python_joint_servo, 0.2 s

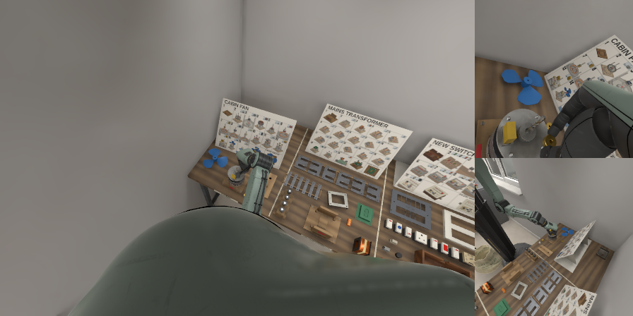R joints 32 7 89 23 -67 -41, 568 -200 120, 0 0 -100, 100 9 0, 7, tips 19 38 149, 21 73 150, 8 54 75, -14 51 68. Torso joints 834. Base. Head -17 57. Camera 97 -21 1001, 52 -16 -84, -30 -95 0
arm.servo_j([0.559, 0.130, 1.547, 0.404, -1.167, -0.709])
arm.gripper.move(0.007)
arm.move_thumb(0.019, 0.038, 0.149)
arm.move_index(0.021, 0.073, 0.150)
arm.move_middle(0.008, 0.054, 0.075)
arm.move_ring(-0.014, 0.051, 0.068)
torso.move(0.834)
base.move(0.000, 0.000, 0.000)
head.move(-0.302, 1.001)

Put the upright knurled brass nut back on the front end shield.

arm.servo_j([0.561, 0.131, 1.528, 0.408, -1.150, -0.719])
arm.gripper.move(0.000)
arm.move_thumb(0.021, 0.049, 0.146)
arm.move_index(0.023, 0.063, 0.147)
arm.move_middle(0.008, 0.053, 0.076)
